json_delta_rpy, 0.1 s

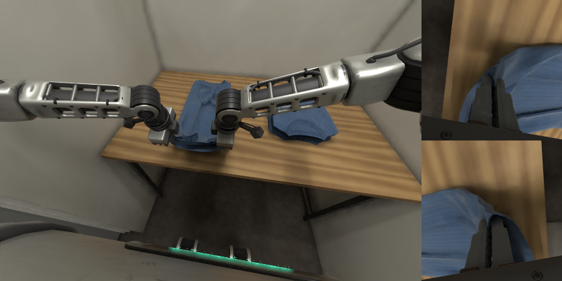R 432 5 123, 27 0 -96, -96 0 -27, 3. L 418 195 122, 27 0 -96, 96 -1 27, 4. Base. Head 8 52. Camera 114 10 529, 61 9 -79, 14 -99 0

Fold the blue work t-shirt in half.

{"right": {"position": {"x": 2.9, "y": 0.4, "z": 5.9}, "grip": 0.02}, "left": {"position": {"x": 4.1, "y": -0.5, "z": 5.9}, "grip": 0.01}}
